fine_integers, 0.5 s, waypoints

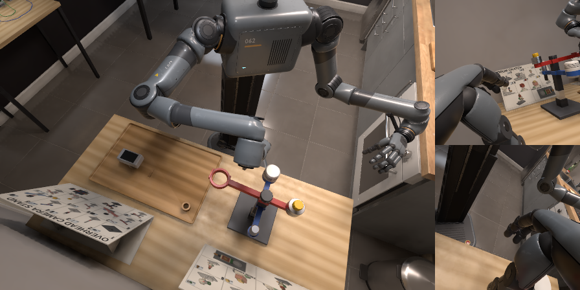R 443 -104 253, 1 -2 -100, -72 70 -2, 76, tips 17 0 124, 28 93 125, 6 93 125, -13 40 67. L 494 353 208, 15 -73 -67, -68 41 -60, 96, tips 17 13 122, 29 -106 123, 6 -107 125, -18 -107 121. Base. Camera 795 -291 976, -50 9 -86, 16 99 1
44276,-10403,25292,-12201,28934,-393,7607,1673,14,12378,2776,9273,12489,560,9270,12477,-1310,4025,6673,49375,35298,20797,10886,-24906,11906,9600,1687,1268,12195,2906,-10601,12348,560,-10693,12458,-1799,-10700,12100,0,0,0

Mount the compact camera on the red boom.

34981,-26654,21332,-13321,28520,-242,7651,1727,23,12377,2810,9268,12487,560,9271,12478,-1320,4015,6595,49371,35314,20797,10896,-24914,11899,9600,1684,1266,12195,2906,-10601,12348,560,-10693,12459,-1799,-10701,12100,0,-3,1
